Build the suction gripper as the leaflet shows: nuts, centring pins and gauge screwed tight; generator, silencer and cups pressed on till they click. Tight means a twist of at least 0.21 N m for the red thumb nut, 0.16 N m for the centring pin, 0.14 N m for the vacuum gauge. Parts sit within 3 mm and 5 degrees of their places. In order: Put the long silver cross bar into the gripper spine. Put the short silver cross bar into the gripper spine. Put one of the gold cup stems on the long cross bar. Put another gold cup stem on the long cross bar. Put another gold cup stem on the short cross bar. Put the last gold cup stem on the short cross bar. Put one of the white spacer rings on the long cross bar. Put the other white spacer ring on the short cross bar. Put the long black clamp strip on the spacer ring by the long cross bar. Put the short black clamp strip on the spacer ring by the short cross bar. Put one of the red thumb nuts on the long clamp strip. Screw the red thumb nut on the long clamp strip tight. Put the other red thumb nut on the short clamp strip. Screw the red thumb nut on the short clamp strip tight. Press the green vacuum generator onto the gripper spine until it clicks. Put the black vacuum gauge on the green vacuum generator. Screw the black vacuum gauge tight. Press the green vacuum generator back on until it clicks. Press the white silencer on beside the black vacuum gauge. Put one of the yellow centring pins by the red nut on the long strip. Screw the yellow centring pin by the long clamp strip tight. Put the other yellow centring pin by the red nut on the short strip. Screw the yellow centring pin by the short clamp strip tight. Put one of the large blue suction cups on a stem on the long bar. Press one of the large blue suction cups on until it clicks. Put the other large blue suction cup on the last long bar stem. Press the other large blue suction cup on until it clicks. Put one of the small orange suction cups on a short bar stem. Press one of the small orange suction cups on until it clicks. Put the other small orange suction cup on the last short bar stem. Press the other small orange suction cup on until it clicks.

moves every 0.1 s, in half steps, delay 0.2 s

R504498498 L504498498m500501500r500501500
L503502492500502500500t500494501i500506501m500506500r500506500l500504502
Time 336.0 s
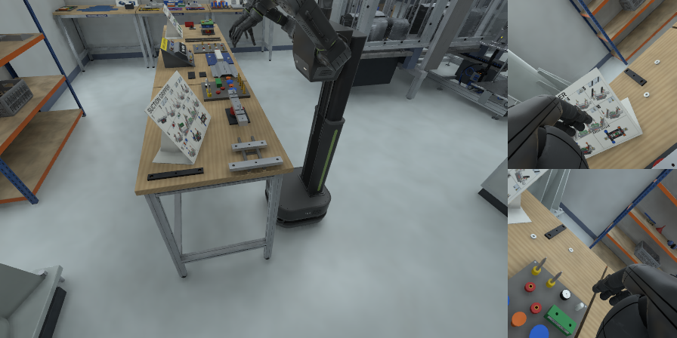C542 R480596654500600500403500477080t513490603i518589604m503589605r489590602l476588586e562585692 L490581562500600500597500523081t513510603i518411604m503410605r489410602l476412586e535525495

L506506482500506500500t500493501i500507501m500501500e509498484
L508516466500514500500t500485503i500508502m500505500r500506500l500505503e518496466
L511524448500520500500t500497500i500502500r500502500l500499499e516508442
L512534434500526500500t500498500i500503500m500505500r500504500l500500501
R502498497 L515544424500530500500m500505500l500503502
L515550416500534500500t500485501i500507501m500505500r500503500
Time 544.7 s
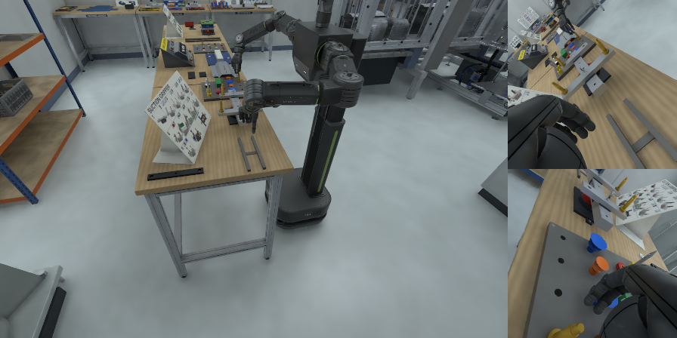C542 R476656676500600500471500404040t512513604i520566605m505566605r492533556l482532550e545579687 L500625451500600500523500403064t512499605i517423605m504423605r489422602l477421590e576579434

R503530500
R503522500
hold
hold
hold
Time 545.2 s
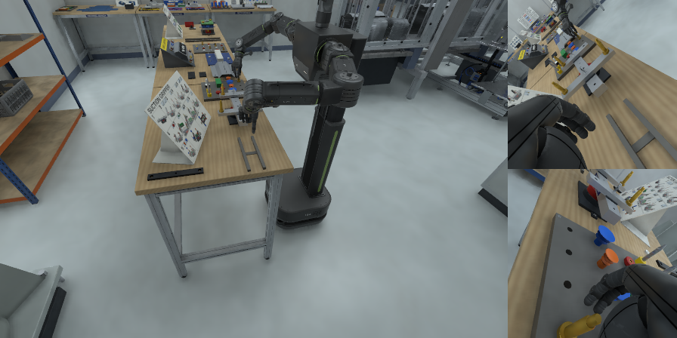C542 R476662676500600500471500404040t512513604i520566605m505566605r492533556l482532550e542581686 L500625451500600500523500403064t512499605i517423605m504423605r489422602l477421590e576579434

hold
Rt500505500i500495500m500496500
hold
Rt500505500m500496500
Rt500504500i500495500m500496500
Rt500504500m500496500
Rt500504500i500496500m500496500
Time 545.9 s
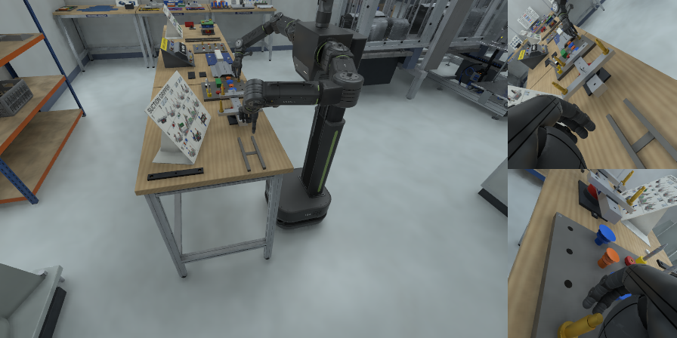C542 R476662676500600500471500404031t512517604i520561605m505562605r492533556l482532550e542581686 L500625451500600500523500403064t512499605i517423605m504423605r489422602l477421590e576579434

Rt500504500i500496500m500496500
Rt500504500i500496500m500496500
Rt500504500i500496500m500496500
Rt500504500i500495500m500496500
Rt500504500i500495500m500496500
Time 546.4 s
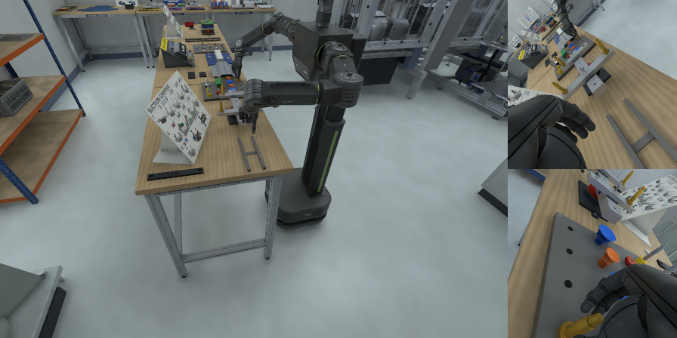C542 R477662676500600500471500404020t512523605i520555605m505556605r492533556l482532550e542581686 L500625451500600500523500403064t512499605i517423605m504423605r489422602l477421590e576579434

Rt500505500i500495500m500496500
Rt500505500i499495500m500496500
Rt500505500i499495500m500496500
Rt500500499i499500500m500496501
Rt500503499i500498499m501500500
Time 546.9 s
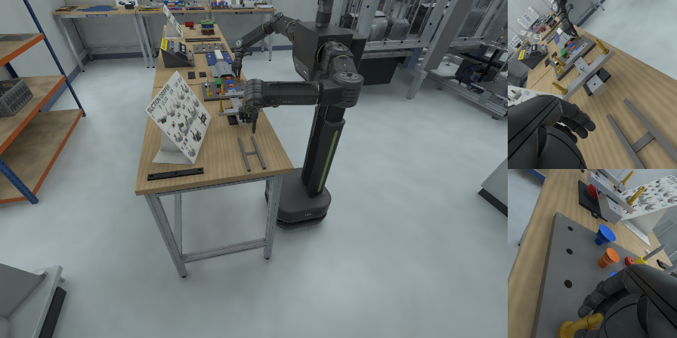C542 R477662676500600500471500404009t512528605i520549606m505550605r492533556l482532550e542581686 L500625451500600500523500403064t512499605i517423605m504423605r489422602l477421590e576579434

Rt501508497i499496498m500498498r500500499
Rt501512497i499494498r500500497l500500498
Rt501511497m500497498
Rt501509498l501500498
Rr500500498l501500498
